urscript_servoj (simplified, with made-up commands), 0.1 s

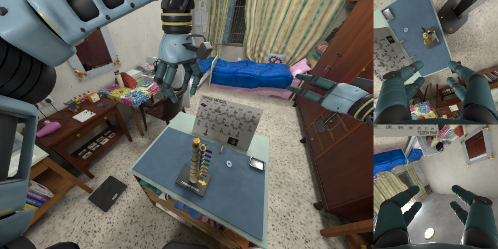R joints 39 104 -33 123 -94 6 130, 551 -323 548, 92 39 -11, -32 86 39, 59, tips 19 -38 131, 19 37 131, -19 37 131, -19 -38 131. L joints 126 19 -90 75 -59 109 -163, 450 57 562, 0 1 -100, -72 70 0, 45, tips 19 31 131, 19 -31 131, -19 -31 131, -19 31 131. Torso joints 855. Base. Camera 139 3 731, 73 8 -68, 11 -99 0
right: servoj([0.6884, 1.8195, -0.5811, 2.1517, -1.6461, 0.1057, 2.2745])
right: rq_move(120)
right: set_thumb([0.019, -0.038, 0.131])
right: set_index([0.019, 0.037, 0.131])
right: set_middle([-0.019, 0.037, 0.131])
right: set_ring([-0.019, -0.038, 0.131])
left: servoj([2.1974, 0.3320, -1.5690, 1.3130, -1.0362, 1.9034, -2.8378])
left: rq_move(152)
left: set_thumb([0.019, 0.031, 0.131])
left: set_index([0.019, -0.031, 0.131])
left: set_middle([-0.019, -0.031, 0.131])
left: set_ring([-0.019, 0.031, 0.131])
set_torso([0.855])
set_base([0.000, 0.000, 0.0000])

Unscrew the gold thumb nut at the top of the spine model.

right: servoj([0.7124, 1.8269, -0.5952, 2.1690, -1.7110, 0.1107, 2.3440])
right: set_index([0.019, 0.038, 0.131])
right: set_middle([-0.019, 0.038, 0.131])
left: servoj([2.2022, 0.3514, -1.5647, 1.3383, -1.0310, 1.9023, -2.8282])
left: rq_move(151)
set_base([0.018, -0.019, 0.0075])
